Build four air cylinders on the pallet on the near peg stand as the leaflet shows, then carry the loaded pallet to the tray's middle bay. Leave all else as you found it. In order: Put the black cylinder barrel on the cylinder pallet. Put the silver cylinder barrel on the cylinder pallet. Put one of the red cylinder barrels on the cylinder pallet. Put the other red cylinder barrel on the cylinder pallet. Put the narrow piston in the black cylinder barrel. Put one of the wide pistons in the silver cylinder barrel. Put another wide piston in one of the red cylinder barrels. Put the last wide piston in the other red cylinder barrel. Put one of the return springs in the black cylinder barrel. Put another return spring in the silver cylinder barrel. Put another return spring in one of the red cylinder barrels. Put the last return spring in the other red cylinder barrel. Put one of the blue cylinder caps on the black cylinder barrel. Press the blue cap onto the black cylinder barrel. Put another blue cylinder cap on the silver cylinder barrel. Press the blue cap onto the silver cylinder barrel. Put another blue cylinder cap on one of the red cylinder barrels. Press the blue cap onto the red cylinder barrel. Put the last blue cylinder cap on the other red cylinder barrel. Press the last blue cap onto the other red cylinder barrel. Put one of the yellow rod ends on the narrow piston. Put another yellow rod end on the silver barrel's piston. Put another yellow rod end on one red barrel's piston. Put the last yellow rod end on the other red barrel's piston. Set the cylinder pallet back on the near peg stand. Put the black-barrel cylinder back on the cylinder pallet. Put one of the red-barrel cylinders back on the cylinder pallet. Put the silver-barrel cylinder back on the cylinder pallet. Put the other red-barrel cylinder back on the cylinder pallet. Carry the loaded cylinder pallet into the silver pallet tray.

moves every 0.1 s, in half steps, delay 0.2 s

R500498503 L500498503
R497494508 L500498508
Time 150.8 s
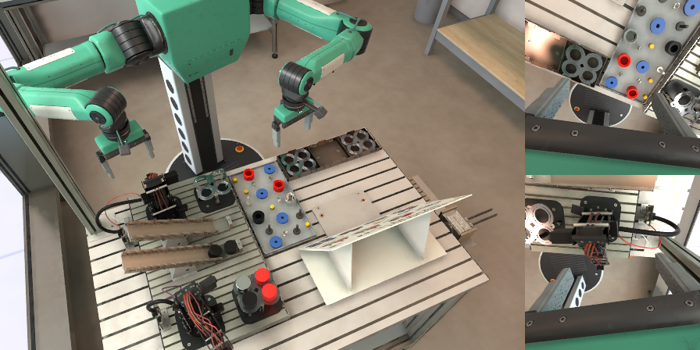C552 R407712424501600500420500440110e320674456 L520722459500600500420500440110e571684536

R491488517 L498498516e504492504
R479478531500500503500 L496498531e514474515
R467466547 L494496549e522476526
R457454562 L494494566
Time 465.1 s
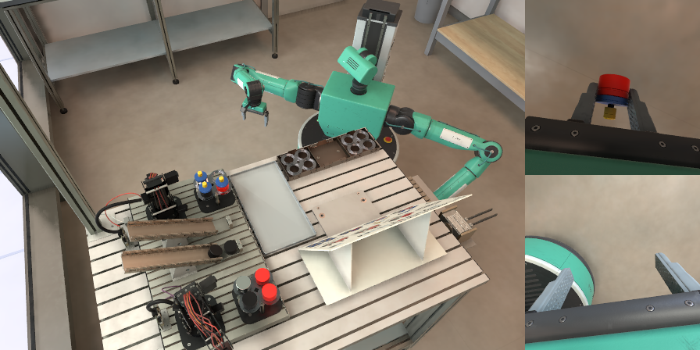C552 R485856615500600500408500539110e464842696 L690961511488599488567499426039e758849557

B496491507
B496491506
B497492506
B497492505
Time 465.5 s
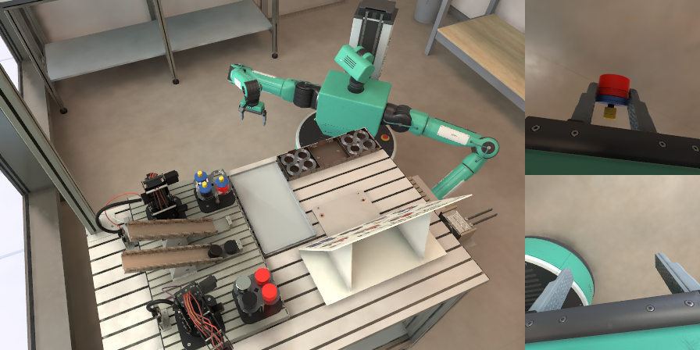C552 R482856616500600500407500537110e460842696 L689961515488599488568499427039e756849563

B497493505
B498495504
B499496503
hold
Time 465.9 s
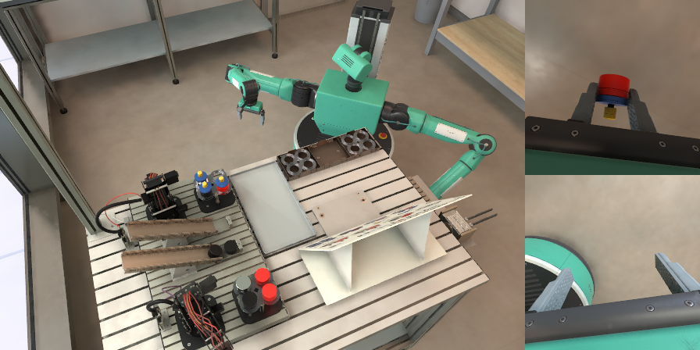C552 R480856616500600500407500536110e457842696 L688961519489599488569499428039e755849567

B499499501
B499499501
B499498501
B499497502
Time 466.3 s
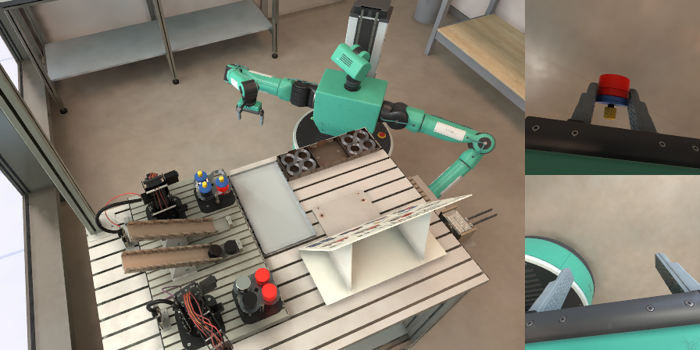C552 R480856616500600500407500535110e456842696 L688961520489599488570499428039e755849568

B498495504
B497493505
B497493505
B497492505
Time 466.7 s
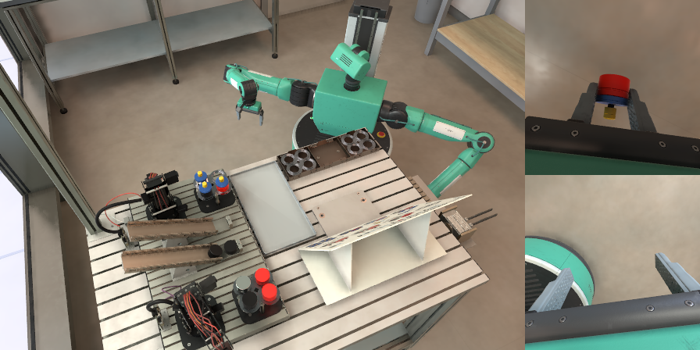C552 R479856616500600500406500535110e454842696 L688961522489599488570499429039e754849571

B496491506
B496491507
B496491507
B496490506
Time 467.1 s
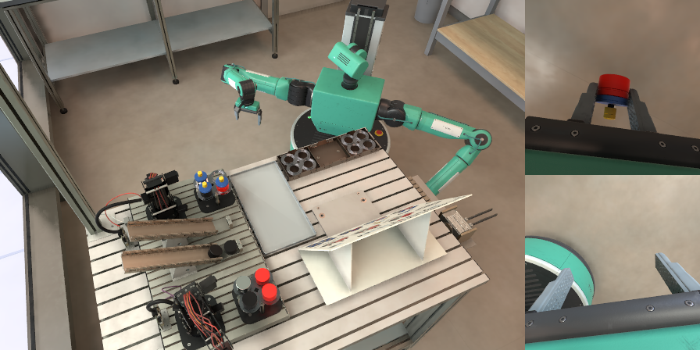C552 R476856617500600500406500533110e450842696 L687961526489599488572499430039e752849577

B496490506
B496491506
B497493506
B497493505
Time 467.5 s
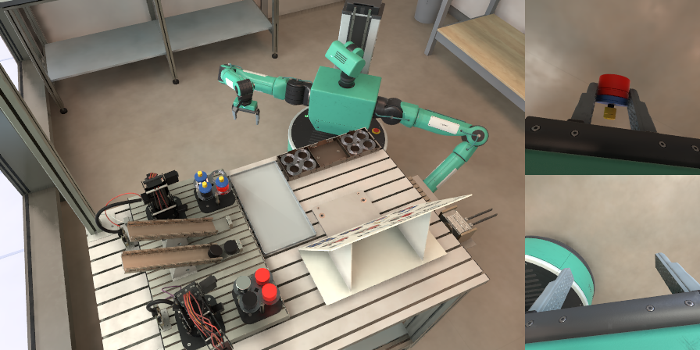C552 R474856617500600500405500531110e446842696 L686961530489599487573499432039e750849582

B498494504
B498495503
B499497502
hold
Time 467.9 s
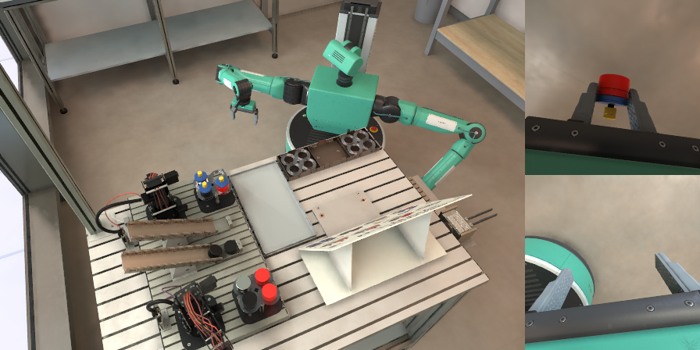C552 R472856617500600500405500530110e443842695 L686961533489599487574499433039e749849586

B499500501
B499499502
B499497502
B498495503
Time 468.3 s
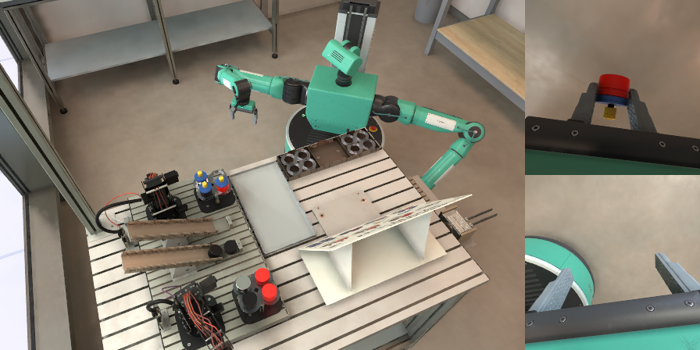C552 R472856617500600500404500529110e443842695 L686961534489599487574499433039e749849587

B497494504
B497493505
B497492505
B497491506
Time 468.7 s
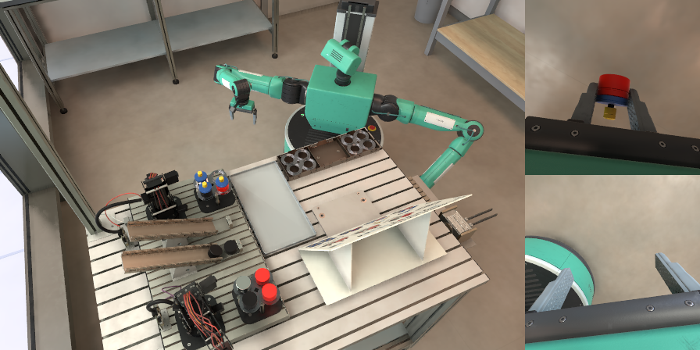C552 R470856618500600500404500529110e441842695 L685961536489599487575499433039e748849589

B496491507
B496491507
B496491506
B496490506
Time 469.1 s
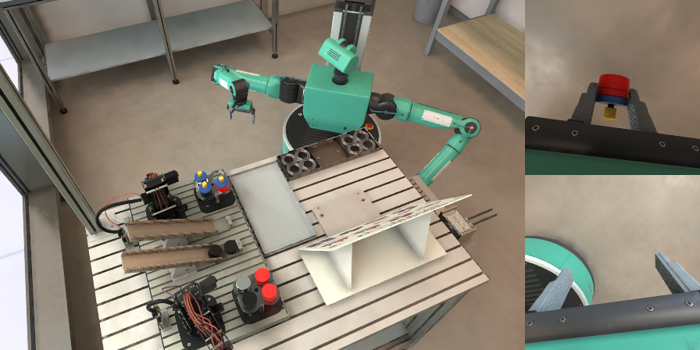C552 R468856618500600500404500527110e436842695 L684961541490599487576499435039e746849596

B496491506
B497492506
B497493505
B497494504
